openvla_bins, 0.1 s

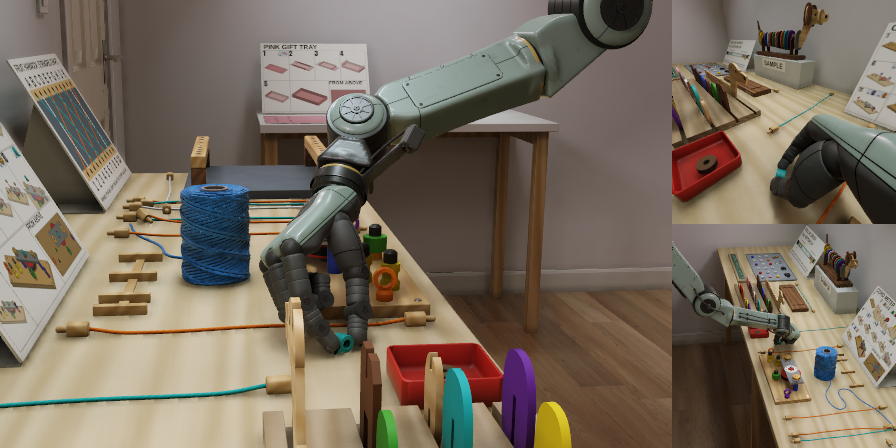R 4 110 906, 30 92 -24, -81 12 -57, 4, tips 21 39 149, 22 72 150, 8 53 83, -13 49 75. Camera 318, 1 -98 -21

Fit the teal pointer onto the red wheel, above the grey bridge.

128 127 128 128 128 128 1 128 128 128 128 128 128 128 128 128 128 128 128
